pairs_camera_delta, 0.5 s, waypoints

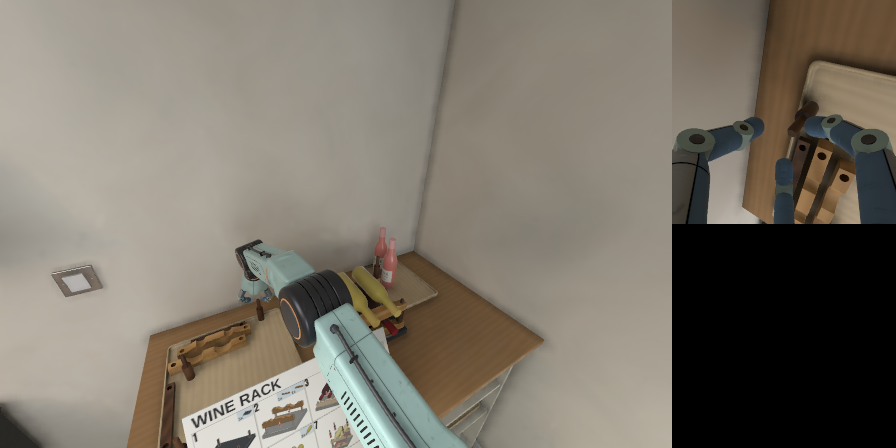R -285 255 875, -18 66 73, 12 75 -65, 44, tips 0 -29 147, 26 15 147, -26 15 147. Base. Camera 743, 0 -90 -44

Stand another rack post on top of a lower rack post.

position x=-1 y=+70 z=+34 rotation rx=+0.5 ry=+0.0 rz=+0.0 grip=-1 thumb thumb_x=+0 thumb_y=+0 thumb_z=-1 index index_x=+0 index_y=+0 index_z=+0 middle middle_x=+0 middle_y=+1 middle_z=+0
